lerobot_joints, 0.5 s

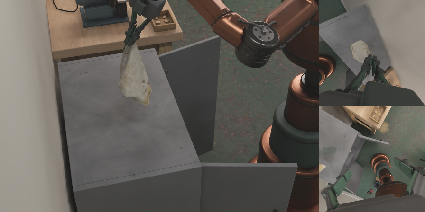R joints 102 25 -66 70 -80 101 -111, 502 94 1326, 0 0 -100, 0 -100 0, 138. L joints 6 88 13 109 76 -92 110, 496 641 1287, 36 18 -92, 93 -1 36, 3. Torso joints 582. Camera -309 1710 2177, 41 -62 -67, -85 -53 -3
{"right_j1.pos": 101.6, "right_j2.pos": 24.6, "right_j3.pos": -66.4, "right_j4.pos": 70.4, "right_j5.pos": -80.2, "right_j6.pos": 101.2, "right_j7.pos": -111.5, "right_grip.pos": 100, "left_j1.pos": 5.9, "left_j2.pos": 87.6, "left_j3.pos": 13.3, "left_j4.pos": 109.3, "left_j5.pos": 76.5, "left_j6.pos": -92.0, "left_j7.pos": 109.8, "left_grip.pos": 2, "t1.pos": 582.1}

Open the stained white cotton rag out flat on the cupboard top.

{"right_j1.pos": 102.0, "right_j2.pos": 24.6, "right_j3.pos": -66.2, "right_j4.pos": 70.1, "right_j5.pos": -79.9, "right_j6.pos": 101.6, "right_j7.pos": -111.7, "right_grip.pos": 100, "left_j1.pos": 21.8, "left_j2.pos": 87.2, "left_j3.pos": -0.5, "left_j4.pos": 98.2, "left_j5.pos": 75.3, "left_j6.pos": -87.3, "left_j7.pos": 94.6, "left_grip.pos": 4, "t1.pos": 577.1}
